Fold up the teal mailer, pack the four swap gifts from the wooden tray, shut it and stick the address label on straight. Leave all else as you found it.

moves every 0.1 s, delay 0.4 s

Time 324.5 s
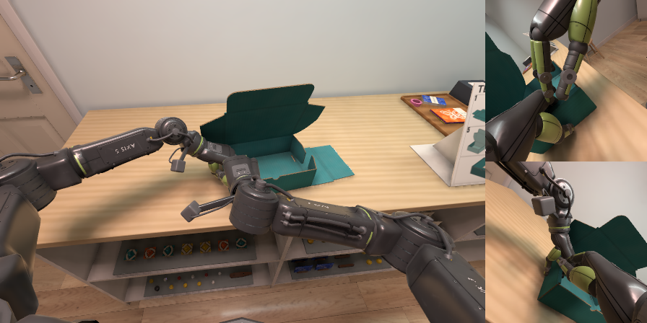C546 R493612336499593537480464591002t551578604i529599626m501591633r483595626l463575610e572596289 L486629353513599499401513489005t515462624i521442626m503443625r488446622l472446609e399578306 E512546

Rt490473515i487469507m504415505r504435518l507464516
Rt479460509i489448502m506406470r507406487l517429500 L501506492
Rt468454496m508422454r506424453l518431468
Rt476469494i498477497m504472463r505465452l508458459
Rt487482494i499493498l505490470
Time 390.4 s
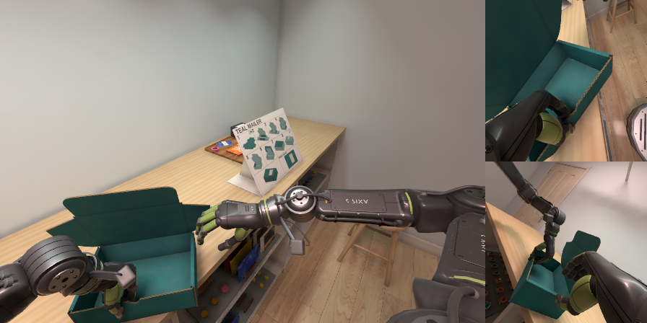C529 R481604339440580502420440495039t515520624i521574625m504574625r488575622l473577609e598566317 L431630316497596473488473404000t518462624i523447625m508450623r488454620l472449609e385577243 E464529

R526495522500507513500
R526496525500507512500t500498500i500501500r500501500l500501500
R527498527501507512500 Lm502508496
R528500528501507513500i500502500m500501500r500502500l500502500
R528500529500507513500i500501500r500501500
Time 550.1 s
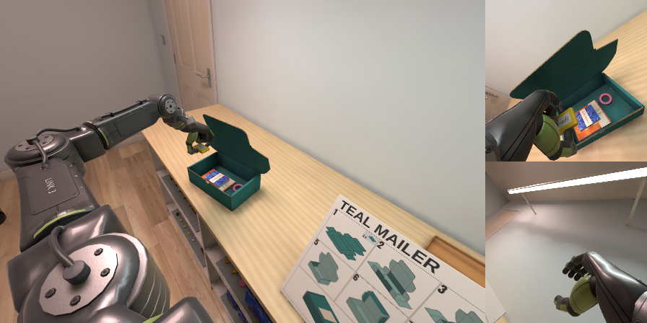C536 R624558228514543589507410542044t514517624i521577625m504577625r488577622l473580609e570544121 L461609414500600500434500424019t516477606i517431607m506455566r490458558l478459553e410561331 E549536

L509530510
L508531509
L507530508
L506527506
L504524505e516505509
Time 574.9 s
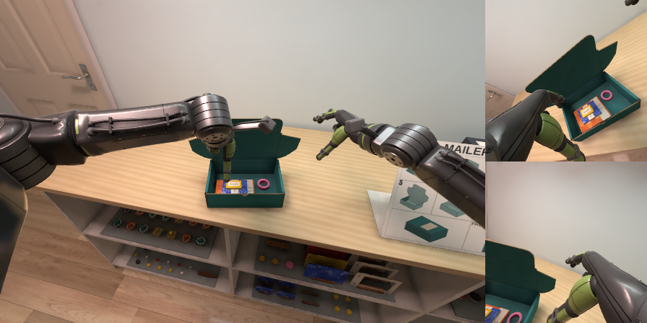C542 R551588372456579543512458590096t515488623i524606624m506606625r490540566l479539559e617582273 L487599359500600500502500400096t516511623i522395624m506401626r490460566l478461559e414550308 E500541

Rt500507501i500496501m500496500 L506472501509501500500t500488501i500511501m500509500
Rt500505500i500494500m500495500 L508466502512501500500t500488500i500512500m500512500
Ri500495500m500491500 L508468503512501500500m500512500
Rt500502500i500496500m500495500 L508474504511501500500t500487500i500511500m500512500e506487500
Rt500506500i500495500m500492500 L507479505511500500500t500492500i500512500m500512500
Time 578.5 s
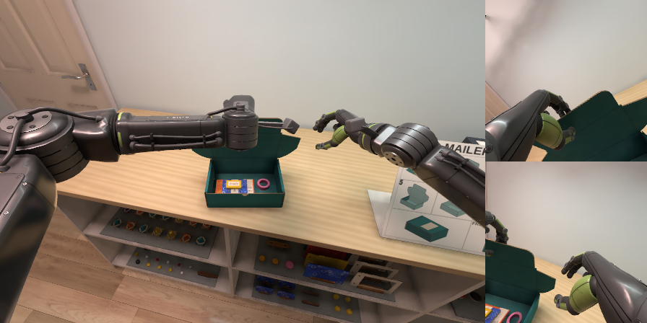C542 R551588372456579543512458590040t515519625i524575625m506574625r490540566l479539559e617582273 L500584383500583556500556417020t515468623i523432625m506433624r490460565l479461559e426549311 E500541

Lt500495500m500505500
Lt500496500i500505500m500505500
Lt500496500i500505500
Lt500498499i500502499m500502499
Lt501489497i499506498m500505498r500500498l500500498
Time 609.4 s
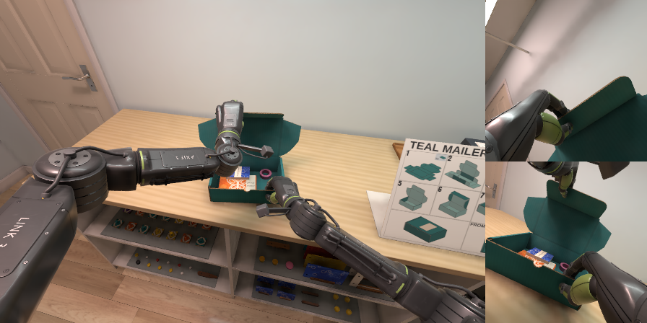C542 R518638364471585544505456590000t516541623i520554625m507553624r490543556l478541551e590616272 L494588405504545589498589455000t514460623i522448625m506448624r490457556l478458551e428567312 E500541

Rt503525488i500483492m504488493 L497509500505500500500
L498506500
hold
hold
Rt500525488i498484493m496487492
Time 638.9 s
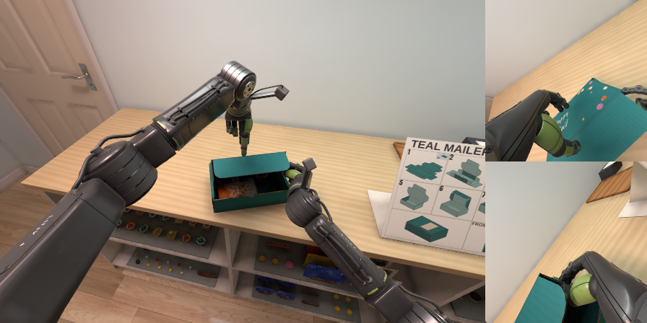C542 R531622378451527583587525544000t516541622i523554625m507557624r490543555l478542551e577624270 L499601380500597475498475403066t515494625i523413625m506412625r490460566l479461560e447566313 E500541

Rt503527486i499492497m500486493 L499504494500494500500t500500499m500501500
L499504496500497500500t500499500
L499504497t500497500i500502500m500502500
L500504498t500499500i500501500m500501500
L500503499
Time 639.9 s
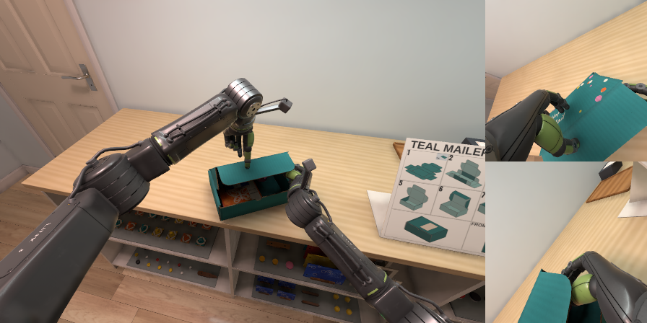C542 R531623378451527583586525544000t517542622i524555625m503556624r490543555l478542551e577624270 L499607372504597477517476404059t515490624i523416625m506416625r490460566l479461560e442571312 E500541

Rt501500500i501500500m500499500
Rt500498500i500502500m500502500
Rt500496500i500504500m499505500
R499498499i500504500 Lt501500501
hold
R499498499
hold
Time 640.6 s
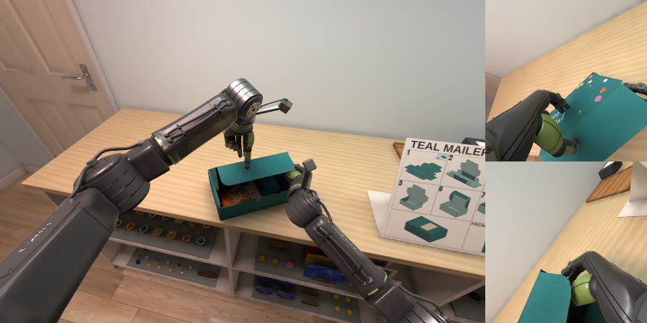C542 R531623378450527583586525544003t517539623i524556625m503558624r490543555l478542551e577624269 L499607372504597476517476404060t515490624i523416625m506416625r490460566l479461560e442571312 E500541

Rt499493501i500506500m501506501r500499504l501498503 L499500498t501500500
Rt499492501m503508501l501497505
Rt499492501m503508501r500498507l500499503
Rt499496501m503504500r500499503l500499505 Lt501500499
R500499497t499497501i500501500m501498500r500500502
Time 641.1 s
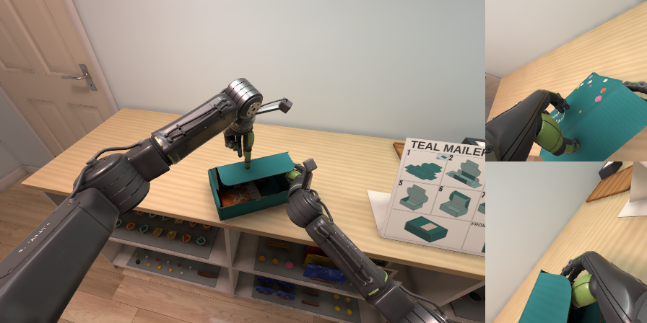C542 R532622378450527582586525544009t517537623i524560625m503562624r490543556l478542551e578624269 L499607372504597476517476404060t515490625i523416625m506416625r490460566l479461560e442571312 E500541

R502499492m500496500r500500502l501499504
R503499486i500501500 L499499499500500500500
R504499480r500500502
R505500479r500500502 Lt500499500
R507500482r500500502e512500488
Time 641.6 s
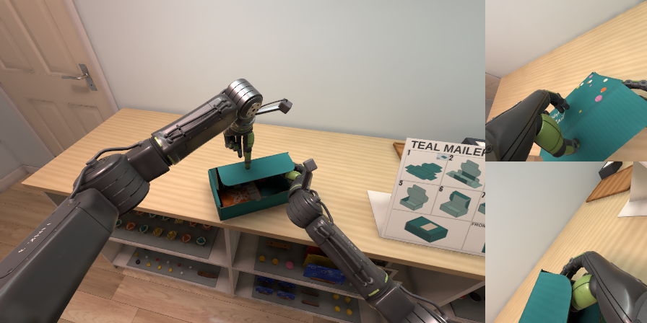C542 R532622377450527582586525544025t515527624i524566625m506570625r490541562l478539558e578624269 L499607371504597476517476404060t515491624i523416625m506416625r490460566l479461560e442571312 E500541

R511500487t500499500i500501500m500501500
R515500492 Lt500499501
R519498495t500498500i500502500
R523498494
R528498493m500501500e524490489
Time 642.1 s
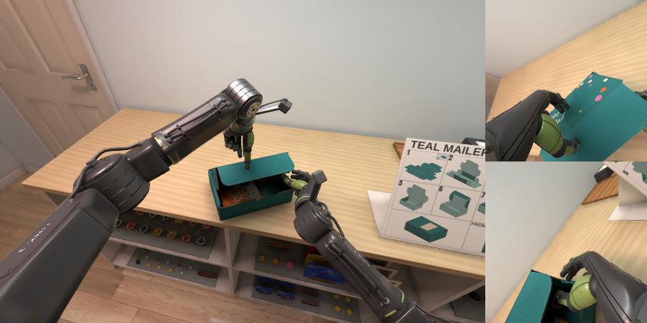C542 R535623368450527582586525544025t515527625i524567625m506567625r490540565l479539559e582626262 L499607372504597476517476404060t515490624i523416625m506416625r490460566l479461560e442571312 E500541

R531498493 Lt499499500
R525497495
R512498497
hold
hold
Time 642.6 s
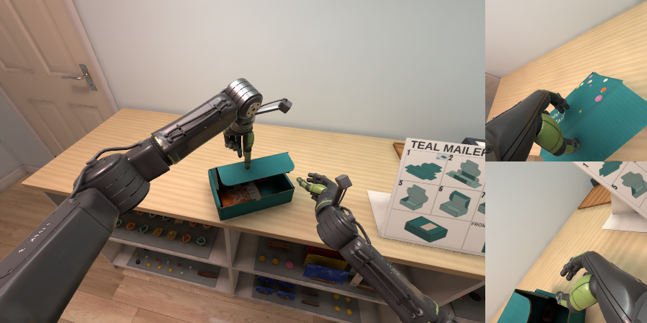C542 R548623365450527582586525544029t515525625i524569625m506569625r490541566l479539559e592623256 L499607372504597476517476404059t515490625i523416625m506416625r490460566l479461560e442571312 E500541

hold
Lt500500499
L499499499499500500500
L499501499496501498500
L499502500492501495500
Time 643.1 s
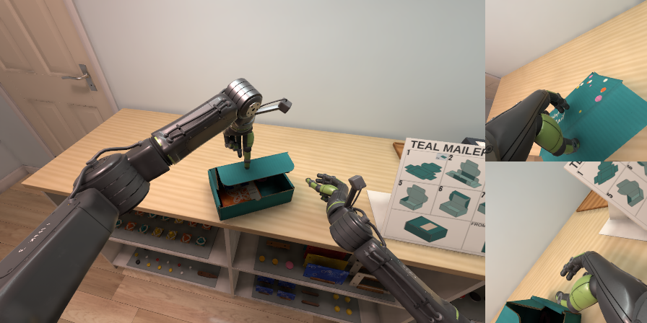C542 R553622364450527582586525544029t515525625i524569625m506569625r490541566l479539559e597620253 L499607372504597476517476404059t515490625i523416625m506416625r490460566l479461560e442571312 E500541

L498503500490501494500
L499503499490501494500
L499503499491502494500t500500501
L499503499491501495500t500502501i500498500m500498500
L501503496494497499500
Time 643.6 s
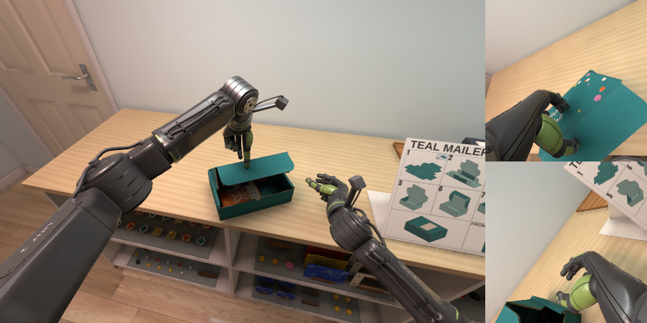C542 R553622364450527582586525544029t515525625i524569625m506569625r490541566l479539559e597620253 L499608372508594468514467407060t515491624i523416625m506416625r490460566l479461560e443571312 E500541

L504503494498493503500t500503500i500496500m500495501e508495500
L504503493502493504500i500496500
L503501493504496504500t500504500i500496500m500493501
L501502493505497503500
L501501493506497503500t500504500i500497500m501493500
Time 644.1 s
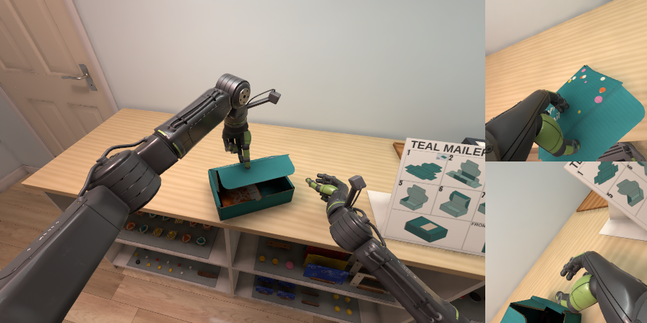C542 R553622364450527582586525544029t515525625i524569625m506569625r490541566l479539559e597620253 L500609371515588455512453413062t515492625i523415625m506415625r490460566l479461560e448570312 E500541

L501502493506497503500
L501502494505498503500t500504500i500497500m500494500
L501502494505498503500
L501502495505497503500i500498500m500497500
L500502496505498502500m500499500
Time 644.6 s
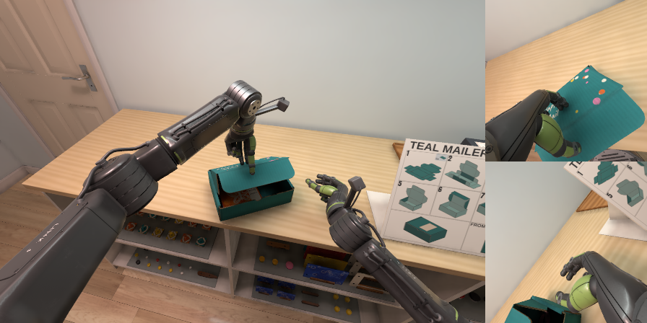C542 R553623364450527582586525544029t515525625i524569625m506569625r490541566l479539559e597620253 L502611368512593464524462410074t515497625i524409625m506407625r490460566l479461560e446571312 E500541

L500502497505499502500m500502500
L499502497505499502500m500503500
L499502497505499501500m500503500
L499502498m500504500
hold
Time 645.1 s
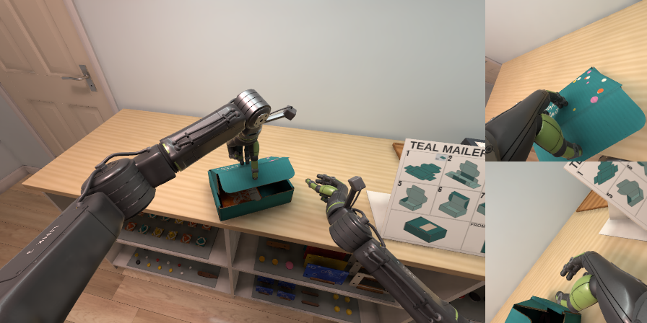C542 R553623364450527582586525544029t515525625i524569625m506569625r490541566l479539559e597620253 L502612367508596475529473408082t515501625i524406625m507402625r490460566l479461560e444574312 E500541

Lt500497500i500502500m500502500
Lt501492501i500504501m500504501r500500497l500500498
L499500498500500501500t501487501i500507501m500507501
L499502497504500502500t501480500i499511501m500511500r500500497l501500497
L499504497508500503500t500485499m499509499r500500497
L499506496510500503500t500493499i500506499m500505499r500500497l501500498e494504500
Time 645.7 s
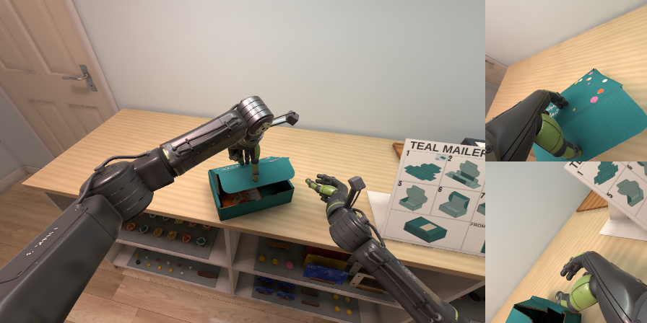C542 R553623364450527582586525544029t515525625i524569625m506569625r490541566l479539559e597620253 L503613367507598480530479407081t515501625i524406625m507404625r490460566l479461560e443575312 E500541

L499507496510500503500t500498499i500504499m500503500l500500498
L499507497510500503500t500501499i500502499m500501500r499500500l500500499
L499506498510500503500t500503500i500499500r500500502l500500502
L499506499510500503500t500505500i500497500m500499500r500500504l500500503
L499505499509500503500t500502500i501499500m500501500r500499504l500500503
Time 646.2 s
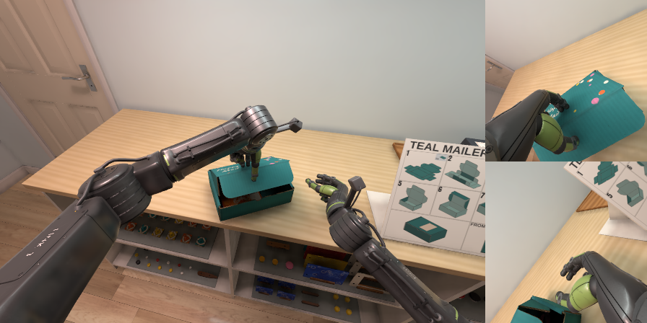C542 R553623364450527582586525544029t515525625i524569625m506569625r490541566l479539559e597620253 L503614366503599490531490405057t515486625i523415626m506413625r490460562l479461556e441576311 E500541

L498505499509500503500r500500502
L498505498509500503500m500500501r500500502l500500502
L498505498508500503500t500492500i500502500m500502500r500500501l500500501
L498505499508500502500t500490500i499503500m500503500r500500498l500500499
L499505499508499502500t500490500i499504500m500504499l500500498
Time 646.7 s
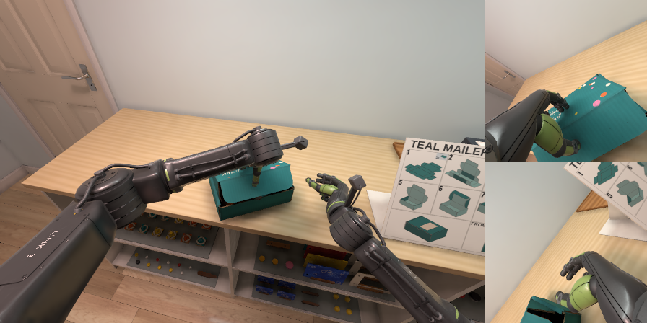C542 R553622364450527582586525544029t515525625i524569625m506569625r490541566l479539559e597620253 L503617366497600508531508405064t515493624i523415625m506414625r490460564l479461558e440578311 E500541

L499503499507500502500t500493500i500504500m500504500r500500497l500500498
L500502499t500503500i500501500m500501500r500500502l500500501
L499501500502500501500r500500502
L499500499t500505500
Lr500500501
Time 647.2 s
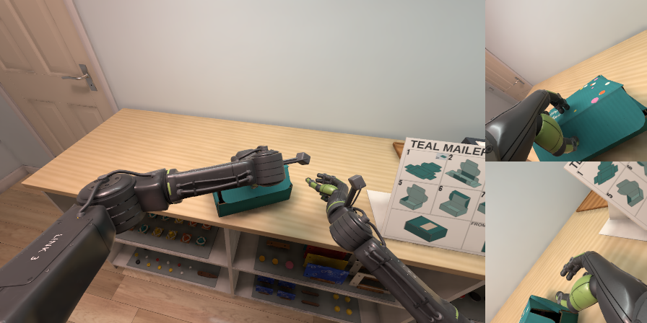C542 R553622364450527582586525544029t515525625i524569625m506569625r490541566l479539559e597620253 L503620366493597522530524408053t515486624i523418625m506418625r490460564l479461558e440581310 E500541

hold
Lt500501501
L498499500499500499500t501502501i500498500m500499500
L498498500495500498500
L498496500490499497500t501502500i500498500m500498500e500493502
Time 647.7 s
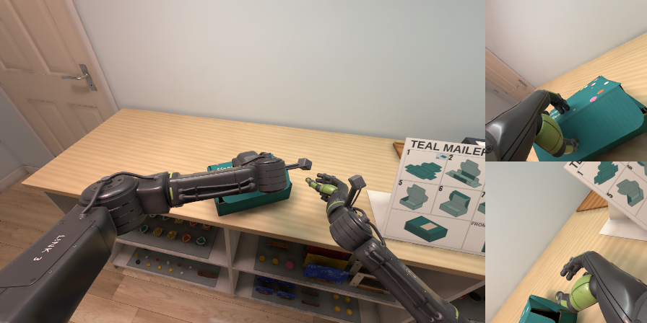C542 R553622364450527582586525544029t515525625i524569625m506569625r490541566l479539559e597620253 L503621366491596526529527408055t515489624i523419625m506419625r490460565l478461559e440582310 E500541

L499493500488499496500t500502500
L499492500487500495500t500502500i500498500m500497500
L498490502485500495500
L496488505484500495500i500497500m500497500
L496486506483500495500
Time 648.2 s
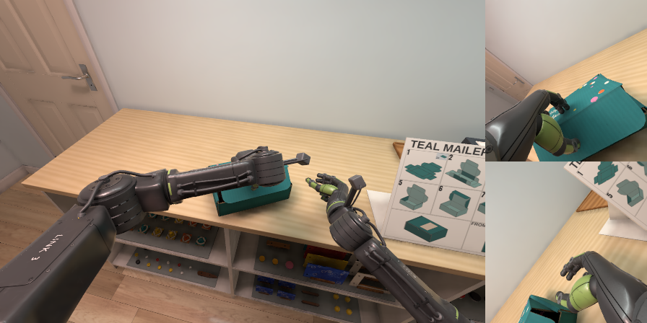C542 R553622364450527582586525544029t515525625i524569625m506569625r490541566l479539559e597620253 L503620366494598518531519407059t516491625i523417625m506418625r490460566l478461559e440580310 E500541

L496485506484500494500
L496486506486500495500
L496487507489500496500m500500501
L497488509490500497500m500501500
L497489510490500497500m500501500e517479502
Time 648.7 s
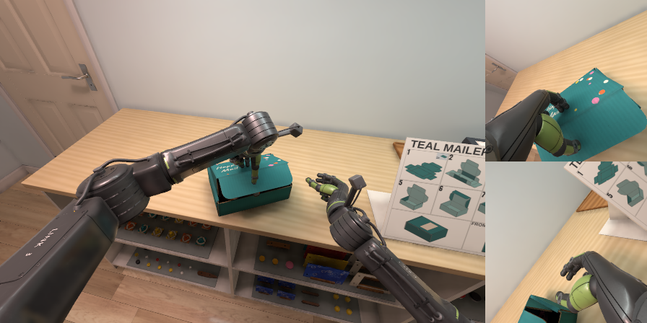C542 R553622364450527582586525544029t515525625i524569625m506569625r490541566l479539559e597620253 L502615367503599489532489406064t515493625i523414625m506414625r490460566l478461559e442575311 E500541

L497489509490500497500
L496489507492500497500e516478500
L498493503495500498500
L498496500
hold
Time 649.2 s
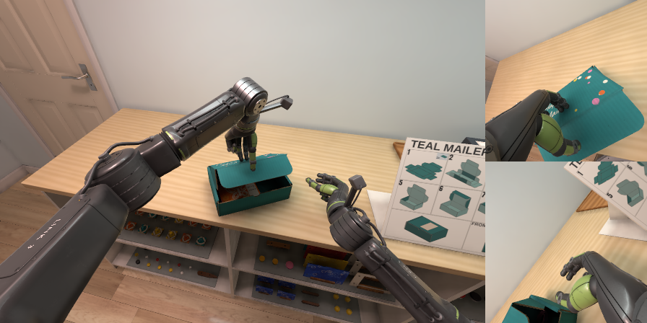C542 R553622364450527582586525544029t515525625i524569625m506569625r490541566l479539559e597620253 L501608371510593466530465411065t515493625i523414625m506414625r490460566l478461559e448567313 E500541

hold
R499495499499496495500t500499500i499501500m500501500 L499494499506503500500e489499501
R499492499498491491500t500498500i499502500m500502500 L499489498511507501500e478496502
R498490499497490490500i500502500 L498488497513509502500
R498491498497490490500t500497500i500502500m500502500 L499489497513510502500
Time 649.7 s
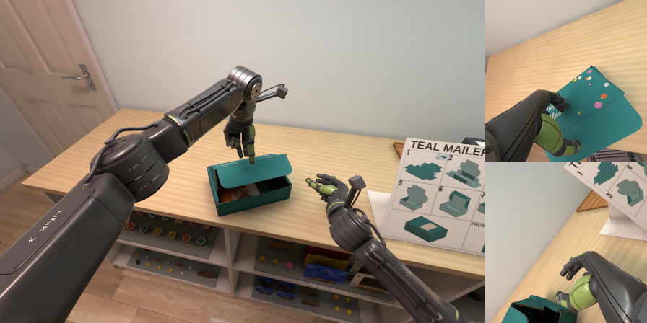C542 R553623364450527582586525544029t515525625i524569625m506569625r490541566l479539559e597620253 L501606373512590458528456415065t515493625i523414625m506414625r490460566l478461559e453561312 E500541

R499492499497489490500 L499491497513509502500
R499492499497489490500t500498500i500502500m500502500 L499492498513509502500
R498491498497490490500 L498494498512509502500
R497491498497490490500t500498500i500502500m500502500e515478510 L497496498512510502500t500501500i500501500
R497491498497489490500 L497498499509511501500t500496500i500503500m500503500r500500499e485500499
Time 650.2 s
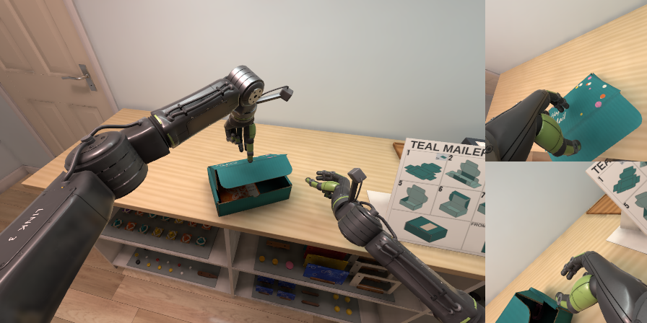C542 R552620364445536575583517553033t515523625i524571625m506571625r490541566l479539559e604613256 L500602373507596472520471406065t515493625i523414625m506414625r490460566l478461559e443561313 E500541

R498491499497489490500t500498500i500502500m500502500 L496499501504513499500t500497499i500502500m500502500r499500500
R498491499497490490500 L495498504503514499500t500494500i500504500m500504500r500500499
R498490499497490490500t500498500i500502500m500502500 L494499505503514499500t499499500i500501500m500501500r500500501
R498491499497489490500 L493500506502514499500
R497491499497489490500t501498500i500502500m500502500 L492499508503515499500t499500500i500501500m500501500
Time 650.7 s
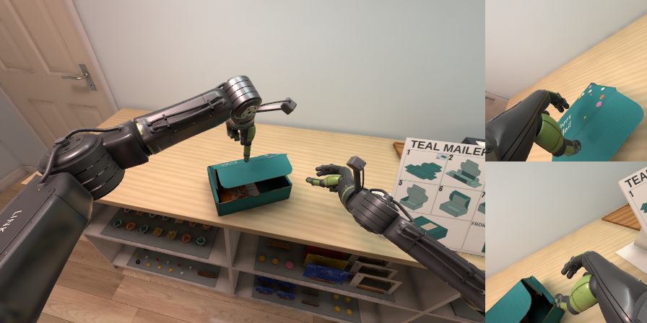C542 R552616363439553559571504570038t515520625i524574625m506574625r490541566l479539559e613601260 L500599374500600496500496400063t515493625i523415625m506414625r490460566l478461559e433561313 E500541

R498491498497490490500m500501500 L491498509503514499500i500501500m500501500
R498492498497491491500 L490498508503513499500
R498495498498494494500t500499500 L493499504502508499500
R499497499
L499499499500500500500
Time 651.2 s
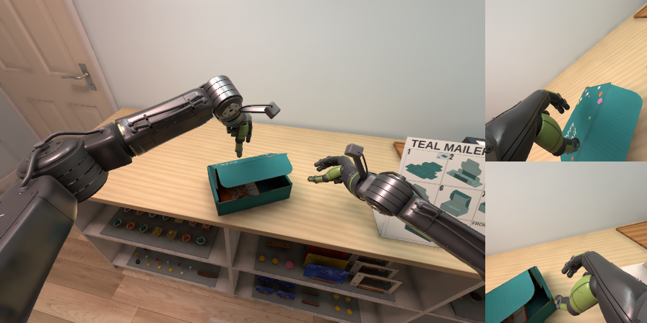C542 R551612362440567544556496583043t515518625i524576625m506576626r490541566l479539559e617592264 L497599378500600501473501404057t515489625i523417625m506417625r490460566l478461559e426563311 E500541

hold
B501500500
L499499498 B507500500
B519500500
B530500500
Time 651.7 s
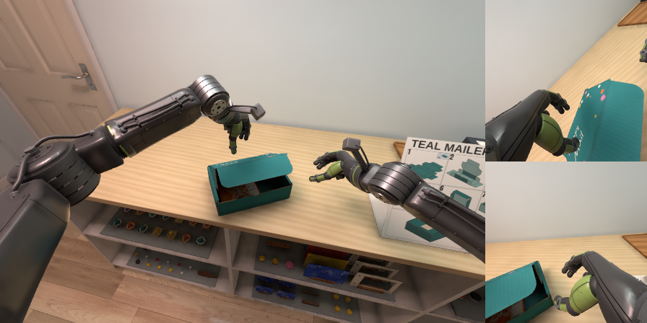C542 R551610362443574536548494588045t515517625i524577625m506577626r490541566l479539559e618588266 L495599381501600503461504408056t515489625i523418625m506418625r490460566l478461559e423564311 E500541

B537500500
B538500500
B532500500
B520500500
hold
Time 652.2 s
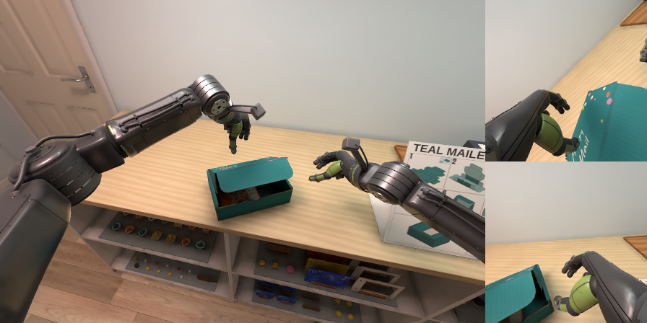C541 R551610363443573537548494587045t515517625i524577625m506577626r490541566l479539559e617589269 L495598382501600504461504408056t515489625i523418625m506418625r490460566l478461559e424564313 E500541

hold
hold
hold
hold
hold
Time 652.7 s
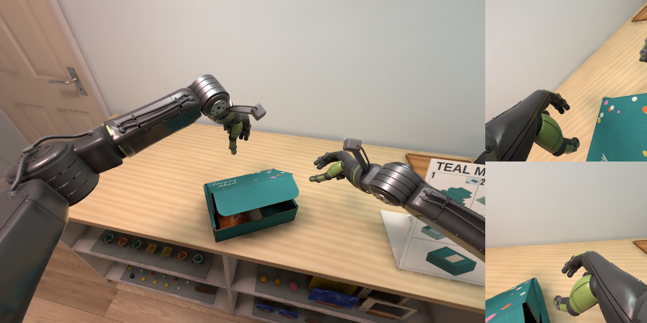C542 R551611360443574536548495588045t515517625i524577625m506577626r490541566l479539559e618588262 L495599379501600503461503408056t515489625i523418625m506418625r490460566l478461559e423563308 E500541

hold
hold
hold
R499498497500500500500
R497497498500499499500t500499500i500501500m500501500 L498500500500502500500
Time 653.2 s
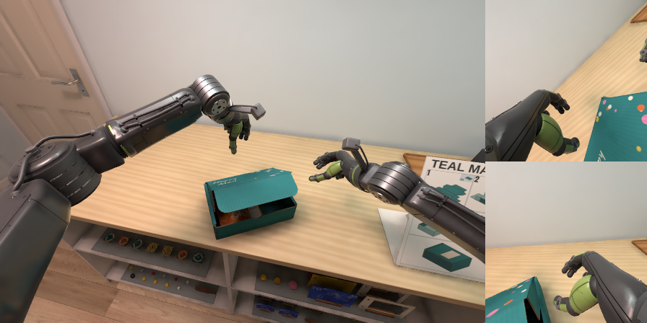C542 R551611362443574536548495587045t515517625i524577625m506577626r490541566l479539559e617589266 L495599381501600503461503408056t515489625i523418625m506418625r490460566l478461559e424564311 E500541

R491492495499495495500 L497501504500508499500
R484487490497491491500t500498500i500501500m500502500 L496502507501513499500t501499500i500501500m500501500
R481486488497490490500t500499500m500501500 L495503507501515499500t501494500i500503500m500503500r500500498l501500499
R481486488497490490500t500498500i500502500m500501500 L495506505501515499500t500499500i500501500m500501500r500500499l501500500
R482488488497489490500t500499500 L496508504501515499500l500500501
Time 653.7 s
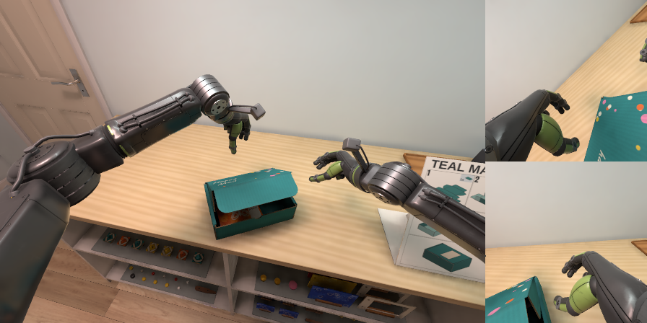C542 R551610362443574536548494588045t515517625i524577625m506577626r490541566l479539559e618588266 L495599381501600503460504408056t515489625i523418625m506418625r490460566l478461559e423564311 E500541

R482489489497489490500t500498500m500502500 L497510504501515499500t500501500r500500501
R482491490497490490500 L498511504502515499500
R481492491497490490500t500498500i500502500m500502500 L498513502501515499500t500498500i500501500m500501500
R481492492497490490500 L498514501501515499500t500499500
R481493493496490491500t500498500m500501500 L499515500501515499500t500498500
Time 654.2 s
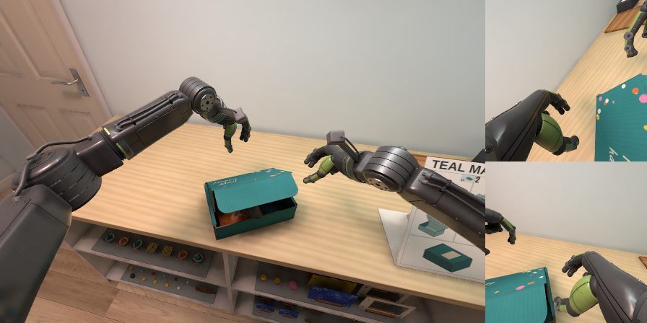C542 R542604355452585522529492595049t515515625i524579625m506579626r490541566l479539559e616585273 L493602384504600504437505422052t515487625i523420625m506419625r490460565l479461559e423567310 E500541

R481494494496490491500t500499500 L499516500501515499500t500500499m500501500
R481496494497490490500t500498500i500501500m500502500 L499519499501515499500t500500499
R481497494498490490500t500499500 L500528498501512500500t500501500
R481497495497490490500t500498500i500502500m500502500 L501534497501509500500
R481498496497490490500 L501536497500508500500
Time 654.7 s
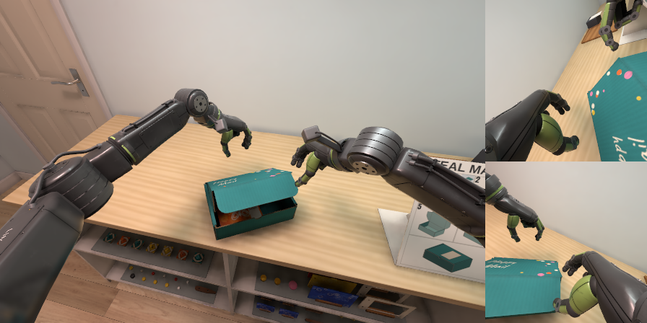C542 R533601351465593508509495599054t515512625i524581625m506581626r490541566l479539559e610582283 L493610386506600504418508444051t515486625i523420625m506420625r490460566l478461560e427572310 E500541

R481499497497490491500 L501532497500507500500
R481500498498492493500e482492515 L500524496
R481501498498494495500 L500516495
R481502498499495495500 L500511495
R480505499499495495500 L500510495
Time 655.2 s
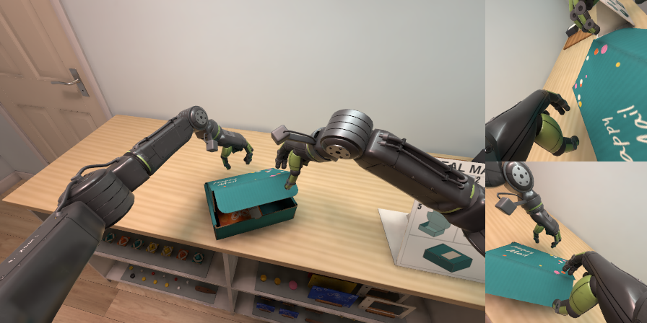C542 R524600348483599498489501599058t515510625i524583625m506583626r490541566l479539559e600578294 L493626386508600503408509463051t515486624i523420625m506420625r490460566l478461560e435579310 E500541

R480507499499495495500 L499505496
R480508499499495495500 L499502496
R480509500499495495500
R483508501499496496500
R491505500 L500499497
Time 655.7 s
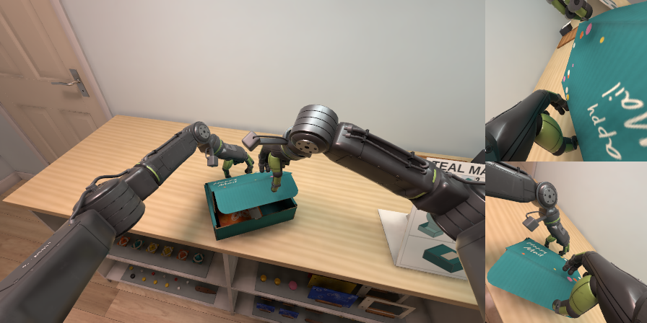C542 R514602347495600492477506597058t515510625i524583625m506583626r490541566l479539559e590576301 L494637384508600503406509466051t515486624i523420625m506421625r490460566l478461560e438584309 E500541

Li501501500
R500499498
hold
hold
hold
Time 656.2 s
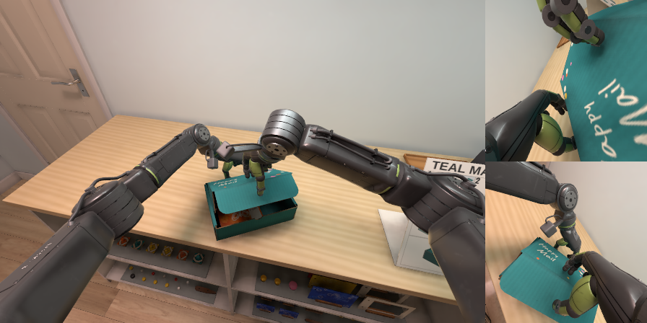C542 R506607348504599490471510595058t515510625i524583625m506583626r490541566l479539559e581577305 L494638384508600503406509466051t515486624i523420625m506421625r490460566l478461560e437585308 E500541

L500498498
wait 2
R500502499499500500500 L500498497
R499506500 L501498496
R499508500
R500507499
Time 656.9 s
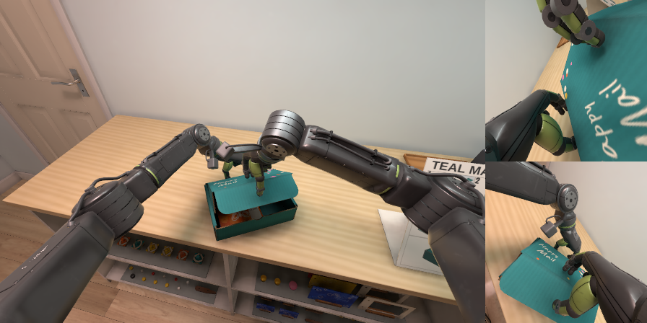C542 R505607348503599490471510595058t515510625i524583625m506583626r490541566l479539559e581577305 L494638384508600503406509466051t515486624i524421625m506421625r490460566l478461560e437585308 E500541

R501506497504500501500
R501506496508500502500t500501500i500499500m500499500
R501507496512500503500t500506499i500497500m500497499r500500499 L500498497
R502507496514500504500t501509499i500496500m500496499r500500498l500501498 L500498496i500500501
R501507496515500505500r500500497 L500499496
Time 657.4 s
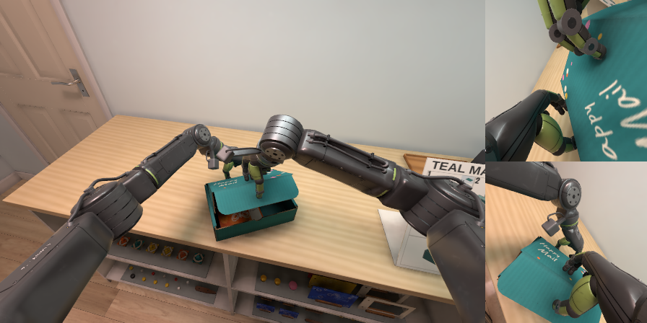C542 R505610348503599489471511595059t515510625i524583625m506584626r490541566l479539559e581578305 L494638383508600503406508466051t515486624i524421625m506421625r490460566l478461560e436585308 E500541

R501508497515500505500t500506500l500500498e514513488
R501509498515500505500t500507500i500496500m500496500 L500499497
R500509498515500504500t500507500r500500499l500500499 Li500501499
R500508498514500504500t500507500i500497500m500497500
R500508498513500504500 Li501501499
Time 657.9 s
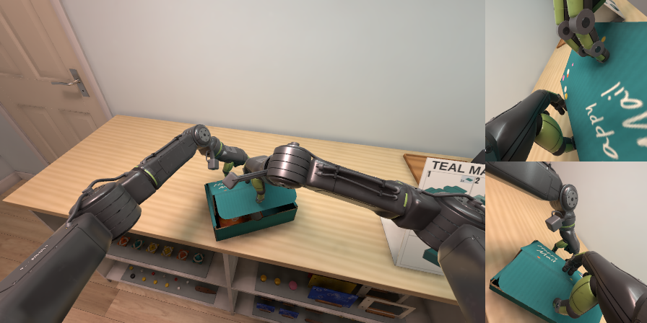C542 R506613348498600509471491595054t515512624i524581625m506582625r490541564l479539558e587584300 L494638383508600503407509466051t515486624i523420626m506421625r490460566l478461560e436585308 E500541

R500508499513500504500
R500508499512500504500
R500505499508500502500i500499500 Li502500500
hold
R499500501
